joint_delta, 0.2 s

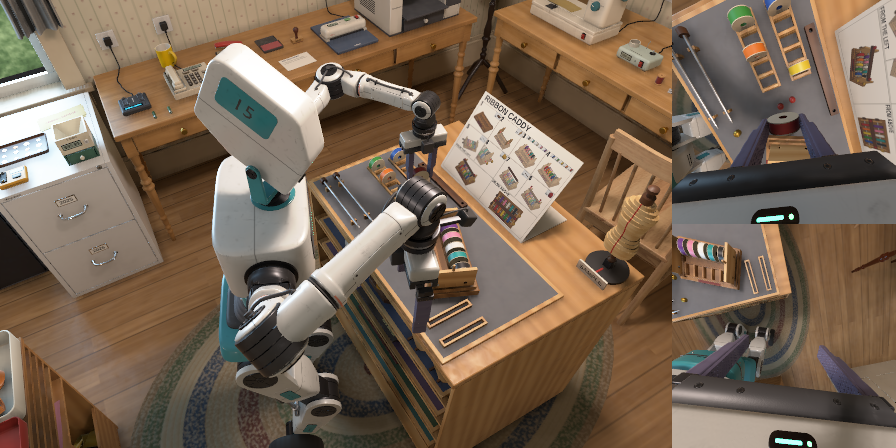R joints -4 137 38 99 -37 105 -146, 326 -296 416, 0 0 -100, 0 -100 0, 128. L joints 109 51 -104 93 101 -91 140, 491 293 165, 0 1 -100, 99 15 1, 55. Torso joints 348. Base. Camera 174 -797 1212, 3 66 -75, 99 -11 -6

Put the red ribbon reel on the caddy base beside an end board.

R501499500501500499500500 L502432521514524497538489 B500500500
